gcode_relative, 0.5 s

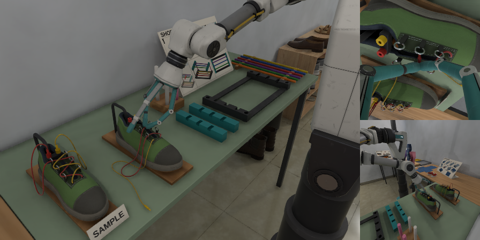R 514 -35 928, 19 45 -87, -96 29 -6, 70, tips 0 -5 198, 5 1 199, -99 57 192. Camera -10 487 1419, 51 -67 -54, -80 -61 1

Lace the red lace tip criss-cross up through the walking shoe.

G91 G1 X1.9 Y-6.1 Z-1.1 A0.0 B0.0 C0.0 S68.4
